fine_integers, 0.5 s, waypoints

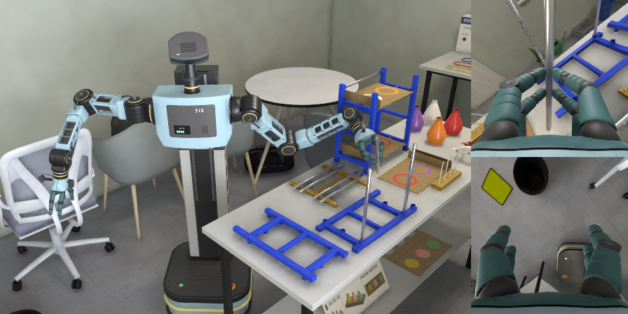R 251 -559 -6, 8 -15 -99, -100 0 -8, 112, tips 19 -66 131, 19 66 131, -19 66 131, -19 -66 131. L 192 734 184, 82 34 -46, 18 -92 -35, 6, tips 19 11 131, 19 -12 132, -19 -12 131, -19 11 131. Base. Camera 1833 323 1063, -88 -8 -47, -7 100 -4
25117,-55922,-560,21724,-21894,2523,11170,1857,-6591,13113,1857,6585,13115,-1857,6577,13118,-1857,-6572,13120,19208,73355,18420,-23871,170,-13390,625,1867,1065,13082,1857,-1181,13158,-1857,-1189,13070,-1857,1072,13072,0,0,0

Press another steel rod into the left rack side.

25122,-55918,-561,21719,-21890,2517,11170,1857,-6583,13117,1857,6567,13123,-1857,6567,13123,-1857,-6567,13123,26128,83160,19100,-19294,-5686,-16875,0,1867,214,12734,1857,454,12464,-1857,265,12452,-1857,-317,12462,-2,-1,0
